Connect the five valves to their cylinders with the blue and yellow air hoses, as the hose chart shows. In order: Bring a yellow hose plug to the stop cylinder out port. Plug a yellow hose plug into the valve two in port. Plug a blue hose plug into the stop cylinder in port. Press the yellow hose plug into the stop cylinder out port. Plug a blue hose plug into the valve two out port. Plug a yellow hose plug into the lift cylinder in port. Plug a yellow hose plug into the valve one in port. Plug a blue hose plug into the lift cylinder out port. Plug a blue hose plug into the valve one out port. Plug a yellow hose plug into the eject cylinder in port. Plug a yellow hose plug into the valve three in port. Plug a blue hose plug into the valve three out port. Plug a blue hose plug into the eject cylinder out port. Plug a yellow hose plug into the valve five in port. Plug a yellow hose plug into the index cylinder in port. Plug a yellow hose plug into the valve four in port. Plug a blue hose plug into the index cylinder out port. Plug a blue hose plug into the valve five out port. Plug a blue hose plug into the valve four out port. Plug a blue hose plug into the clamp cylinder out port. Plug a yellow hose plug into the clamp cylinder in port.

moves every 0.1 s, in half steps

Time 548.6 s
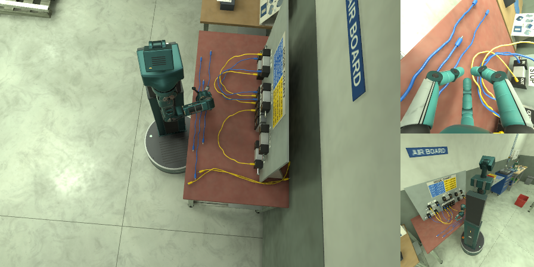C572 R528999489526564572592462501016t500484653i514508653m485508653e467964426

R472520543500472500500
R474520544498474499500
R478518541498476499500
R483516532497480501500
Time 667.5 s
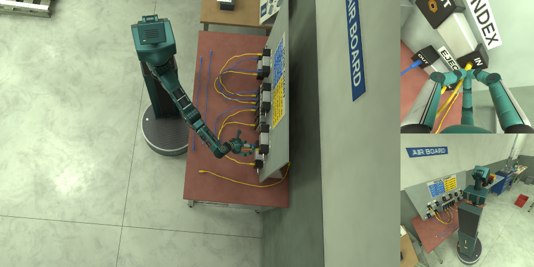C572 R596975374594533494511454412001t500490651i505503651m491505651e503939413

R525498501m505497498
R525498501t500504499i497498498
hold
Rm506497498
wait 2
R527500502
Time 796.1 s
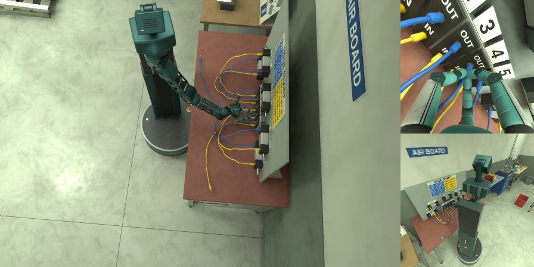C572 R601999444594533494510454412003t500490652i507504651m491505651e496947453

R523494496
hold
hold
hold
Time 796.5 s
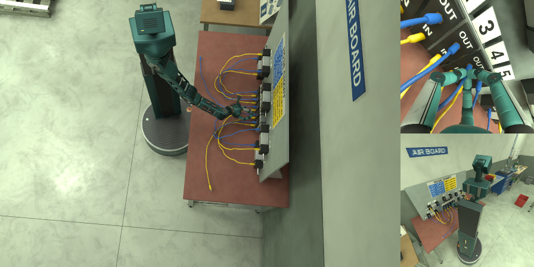C572 R602999444594533494510454412003t500490652i507504651m490506651e497947452

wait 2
R510496495t500504498i497499498
R503494497t500500499i501501500m501499500
R495494496t500496500i506503501m497502501
R488490497500500500500t500495500i508505502m496503501
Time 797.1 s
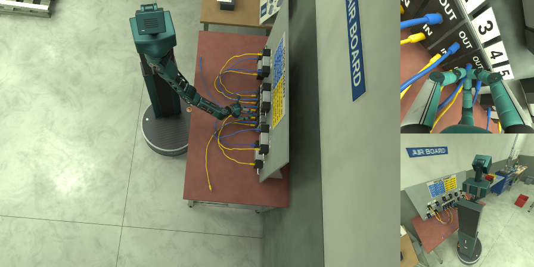C572 R602999444594533493510453412005t500487652i507504650m490506651e494948453

R480474501500500506500t500495501m495503501
R473456502499500513500m497502500
R464448505499500513500t500499500m499501500
R456450508500498511500
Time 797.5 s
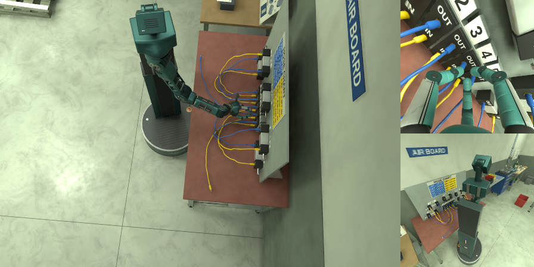C572 R596999444592539493513454412017t500483653i514508652m486508652e486952456

R441454520501496509500t500501500
R428456530500496506500
R418462539500494506500
R413466545500492504500
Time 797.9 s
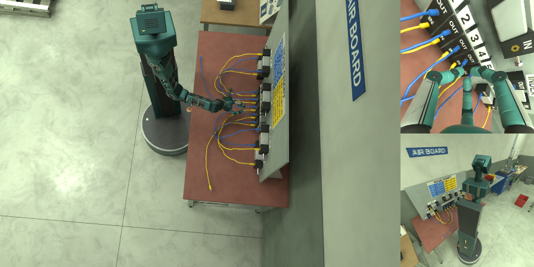C572 R584991449590544495518455413016t500484653i514508652m486508652e472956461

R419478548500492504500
R425490550500490504500
R429498556501488503500
R432500559501486503500
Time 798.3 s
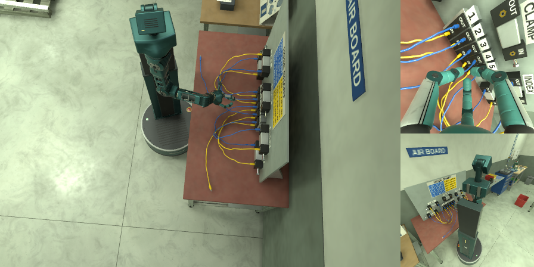C572 R565987460588548502526456414016t500484653i514508652m486508652e457957467

R433500562501486503500
R434500564499484502500
R434500569499482502500
R435498571500480504500
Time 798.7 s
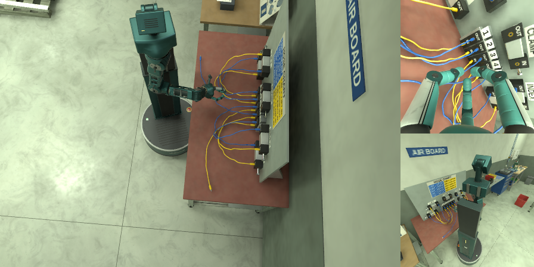C572 R551987474586550512537456418016t500484653i514508652m486508652e444956471

R439498573500478504500
R444500572499478504500
R447500574499476502500
R452500573501476503500
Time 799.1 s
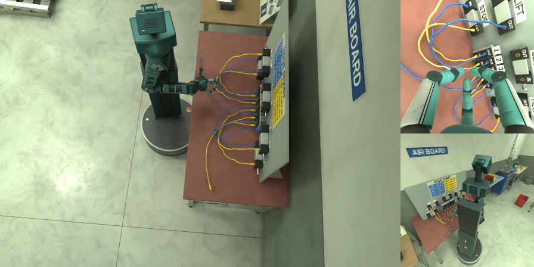C572 R538986490582552525550457425016t500484653i514508652m486508652e434954469

R457506571500474504500
R459512572499470504500
R459522572499468504500
R460530575499464504500
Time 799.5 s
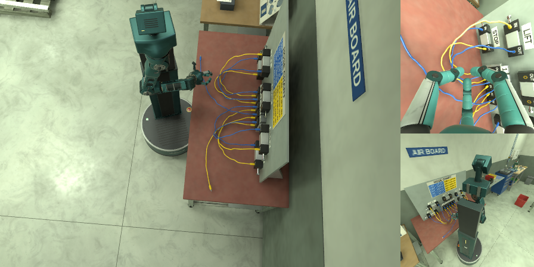C572 R530988504575554538563457435016t500484653i514508652m486508652e432953464

R462534575499462504500
R464534574499460504500
R469538574499460504500
R475540570499460504500
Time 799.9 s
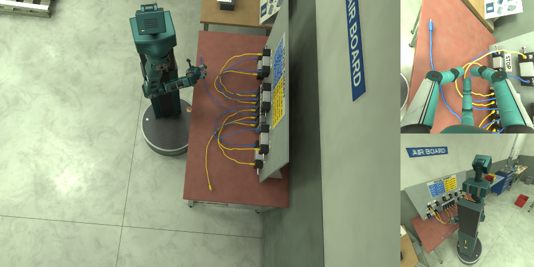C572 R520997522559557558581458459016t500484653i514508652m486508652e438955460

R481542565497462503500
R487540560497462503500
R490538552497462503500
R494536547499464504500
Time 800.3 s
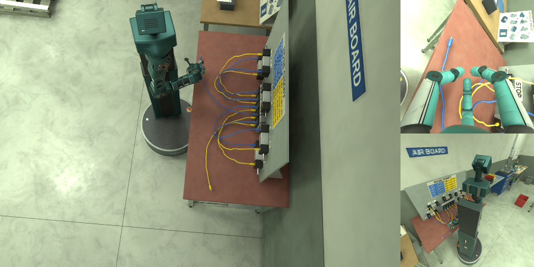C572 R516999535540559570590459483016t500484653i514508652m486508652e450957463

R496538543497464503500
R499540540497464501500
R501542537496464500500
R499544534495466502500
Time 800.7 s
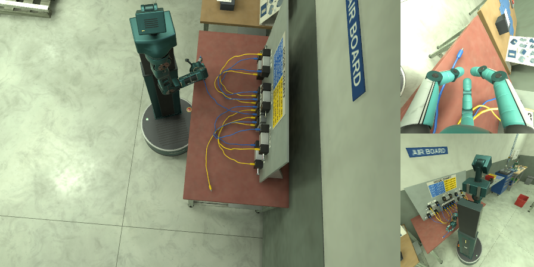C572 R515999543523560577591460505016t500484653i514508652m486508652e463957470

R501540530495468502500
R501534524497472501500
R502522516498480499500
R500514506498488499500
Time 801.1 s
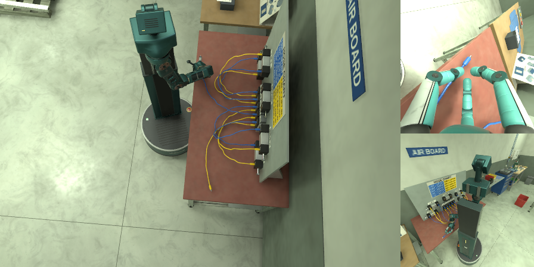C572 R515999550504562578588461527016t500484653i514508652m486508652e475955477

R499506502497494501500
hold
R500500500500500500500
hold
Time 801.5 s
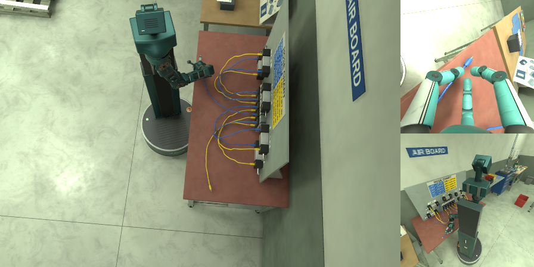C572 R515999550502563578587461529016t500484653i514508652m486508652e476955478

hold
R500502504t500501500
R501504509
R502508516500498500500
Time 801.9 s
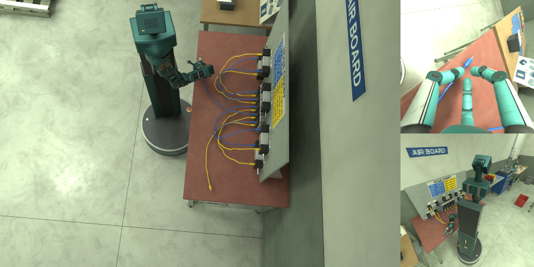C572 R515999551502563578587461529016t500485653i514508652m486508652e477955479

R505514521499496502500
R505516526t500499500
R504518523498498499500
R502516518
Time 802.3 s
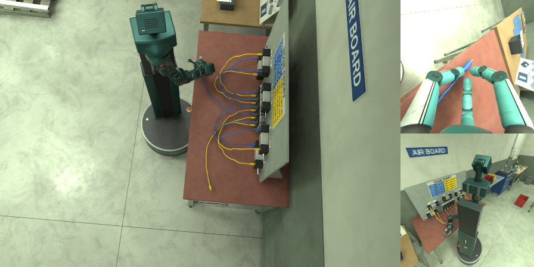C572 R515999556500563578587461531016t500484653i514508652m486508652e482952483

R499514513
R497514507
R500512504
R501508503
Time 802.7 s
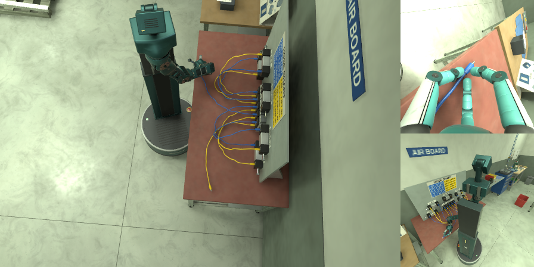C572 R515999558500563578587461531016t500484653i514508652m486508652e484951486

R500506500
hold
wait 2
R500502500
hold
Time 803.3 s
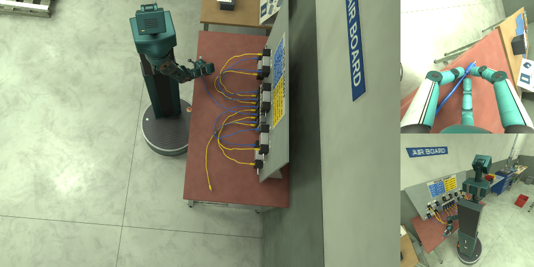C572 R515999558500563577587461531016t500485652i514508652m486508652e485951486

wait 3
R504502501
Rt500502500i498499500m502499500
R503502503t500504500i496498500m503498500
Rm504498500
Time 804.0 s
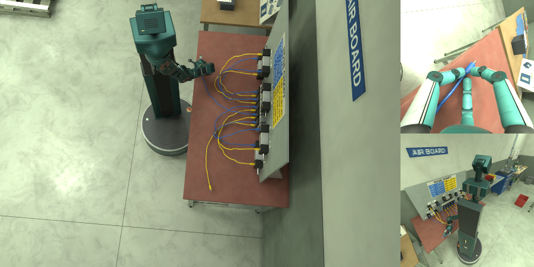C572 R516999558500563577587461531012t500487652i513507652m487508652e486950487

R502502501t500504500i496498500m504498500
Rt500504500i496498500m504498500
Rt500504500i496498500m504498500
R500502500t500505500i496498500m505497500
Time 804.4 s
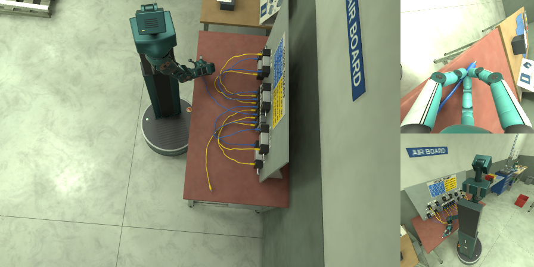C572 R516999558500563577587461531006t500490653i509505652m489506653e486950487

Rt500506499i496498500
Rt500501499i496498500m502499499
Ri495497500
Rt500506497i496498497m507496496
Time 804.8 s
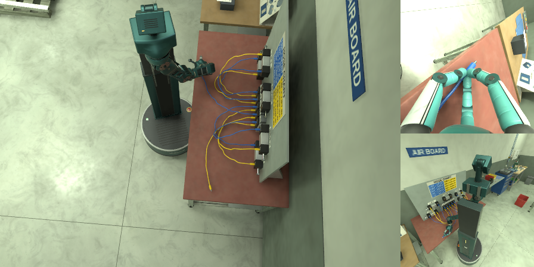C572 R516999558500563578587461531003t500489654i506504653m490506654e486950487

Rt500510496i492496495m511494494
hold
hold
hold
R498500499
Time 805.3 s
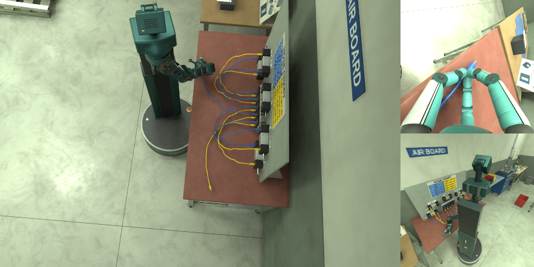C572 R516999558500563578587461531002t500491654i506503653m490506653e486950487

R497496501
R497490501
R499488502
R500490500
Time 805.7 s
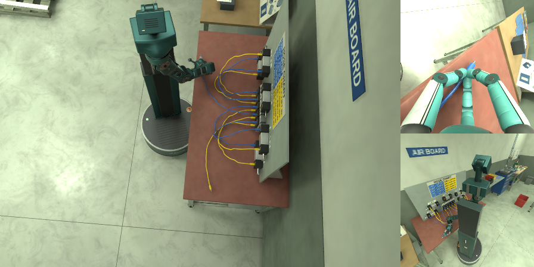C572 R516999558500563577587461531001t500491654i505503652m490506653e485951486

R500496500
hold
R500500500
hold
R499494497502502501500
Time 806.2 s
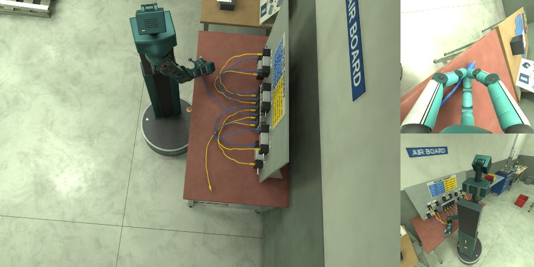C572 R516999558500563577587461531001t500491654i505503652m490506653e484951486

R500488494502508501500
R500478485502516501500
R500468478503522499500
R500458472504528500500
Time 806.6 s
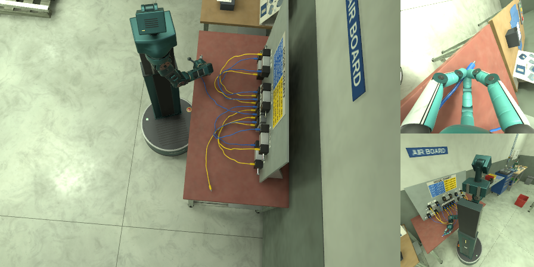C572 R516999555508562578589461522001t500491654i505503652m490506653e477954480

R502454467506532500500
R504454463506532500500
R506454464505532498500
R506456464505534498500
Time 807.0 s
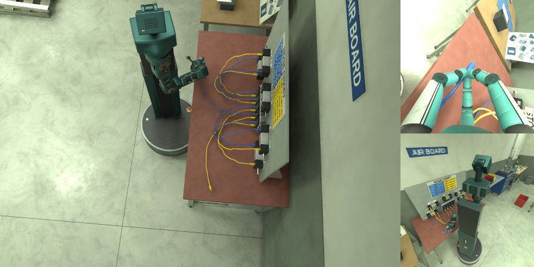C572 R518999548526560576592460500001t500491654i505503652m490506653e464957470

R506456462505534498500
R510456459506534496500
R513454456506534496500
R515454452506536496500
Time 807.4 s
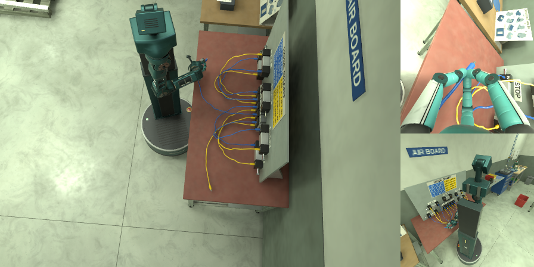C572 R521999538548556568587459473001t500491654i505503652m490506653e452957464

R518456449504538495500
R518458449504536495500
R520458450504536495500
R522458450504534495500
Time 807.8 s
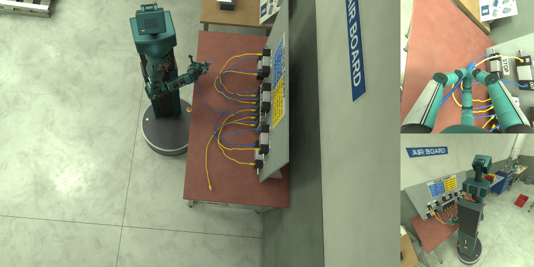C572 R525993526566553554575458450001t500491654i505503652m490506653e441956459

R523458453504532495500
R525460452503530497500
R528462451501530496500
R530464452501528498500
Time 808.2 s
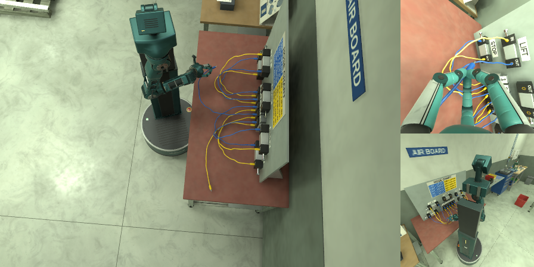C572 R531985516577550540562457434001t500491654i505503652m490506653e436954459

R531468454501524498500
R535468456500522500500
R539466455500524500500
R544468453500524500500
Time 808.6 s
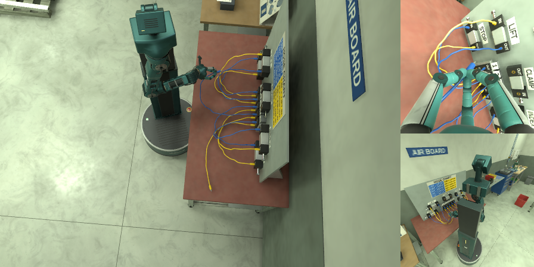C572 R539978506582550526550458424001t500491654i505503652m490506653e437955462

R547470452501522498500
R549470453500520500500
R551472451500520500500
R555472453498520499500
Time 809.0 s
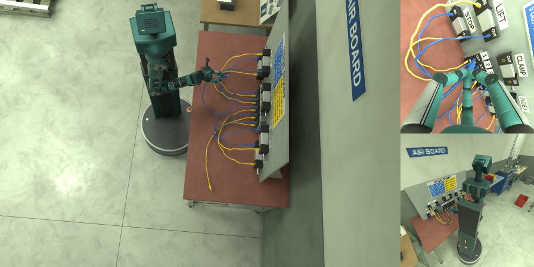C572 R550972495585550514538458418001t500491654i505503652m490506653e443956465

R559474452498518499500
R559474452500516500500
R558476450500516500500
R554478455500514500500
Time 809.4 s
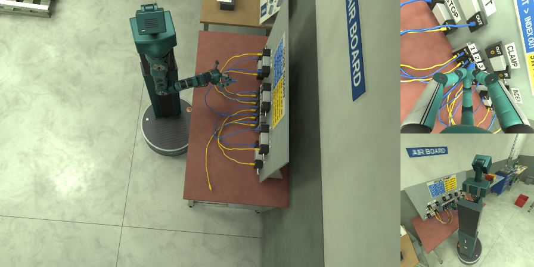C572 R562966485587550504528458414001t500491654i505503652m490506653e455957467

R549482463500512500500
R535486475498508499500
R521492485497506501500
R509496493
